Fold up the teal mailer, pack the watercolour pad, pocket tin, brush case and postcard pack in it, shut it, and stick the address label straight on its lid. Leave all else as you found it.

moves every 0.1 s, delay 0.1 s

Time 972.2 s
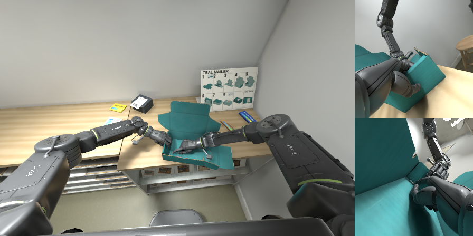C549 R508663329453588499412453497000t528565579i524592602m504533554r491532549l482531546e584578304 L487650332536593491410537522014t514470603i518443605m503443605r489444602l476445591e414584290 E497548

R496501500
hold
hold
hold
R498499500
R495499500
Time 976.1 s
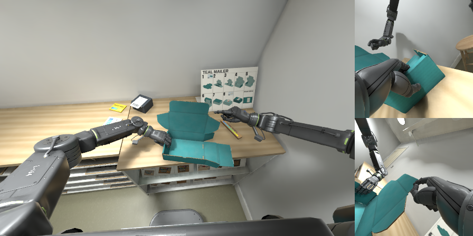C549 R557606352433567532439426529000t528565579i524592602m504533554r491532549l482531546e624557273 L487649333536593491410537522013t514469603i517443605m503444604r489445601l476446591e413584290 E497548

R478499525
R475499513e488501519
R478500505
R484499500
R490500498
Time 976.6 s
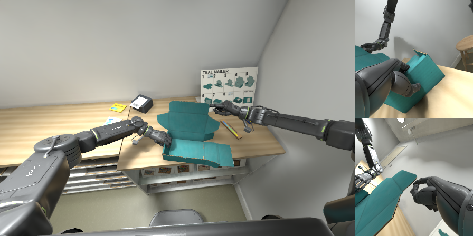C549 R549607357433567532439426529000t528565579i524592602m504533554r491532549l482531546e620558280 L487650333536593491410537522013t514469603i517443605m504444604r489445602l476446591e414584290 E497548

hold
hold
R499499499 Lt500476488i500516495r500503499
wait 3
R499499499
R498499499
hold
hold
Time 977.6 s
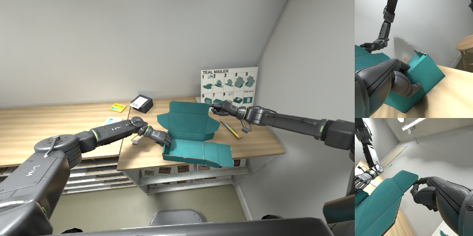C549 R548607357433567532440426529000t528565579i524592602m504533554r491532549l482531546e620558280 L487650333536593491410537522013t514469603i518443605m504444604r489445602l476446591e414584290 E497548

hold
Lt499479490i500513496m500507497
Lt498485494i500510498m500505498r500502500l501501500
Lt497489496i500507498m500504498r500501500
Lt497492498i500506499m500503499
Lt497494498i500505499l500501500
Lt497495498m500503499
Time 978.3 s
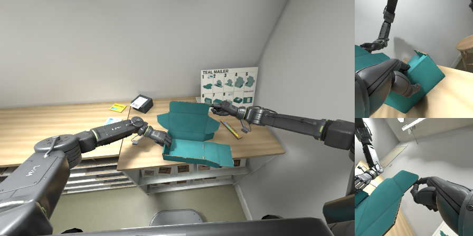C548 R548607357433567532440426529000t528565579i524592602m504533554r491532549l482531546e620558280 L487650333536593491410537522015t514470603i519442605m503443605r489445602l477445592e413584290 E497548

Lt497496498i500504499m500502499r501500500
Lt497497499
hold
Lt497497499m500502499
R499499497 Lt497497499
R498499493 Li499503499
R498499489 Lt498498500m500501500
R497499484
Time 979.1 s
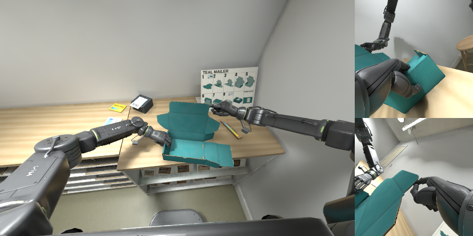C549 R548607355433567532440426529000t528565579i524592602m504533554r491532549l482531546e620558279 L487650332536593491410537522017t513472604i518442605m503443604r490444602l476446592e413584290 E497548

R496498480 Ll501500500
R496498478 Lt499497499
R496498477 Ll500500501
R496499477
R495499477
